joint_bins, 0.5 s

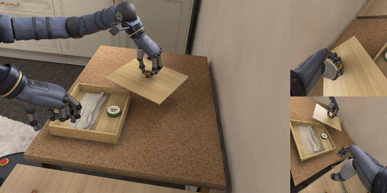R joints 104 80 -69 136 93 -83 40, 388 -257 157, 0 0 -100, 95 32 0, 67, tips 15 5 125, 23 88 126, 6 88 126, -10 40 66, -21 39 60. L joints 83 18 -59 72 66 -79 12, 664 36 108, 0 0 -100, -81 59 0, 16, tips 15 -31 124, 25 -63 125, 5 -62 125, -10 -43 56, -22 -42 51. Torso joints 504. Base. Camera 529 -694 557, 14 78 -61, 99 -14 5

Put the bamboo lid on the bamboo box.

128 128 128 128 128 128 128 179 128 128 128 128 128 128 128 128 128 128 128 128 128 128 128 118 133 135 157 152 124 96 4 128 128 128 128 128 128 128 128 128 128 128 128 128 128 128 128 128 128 128
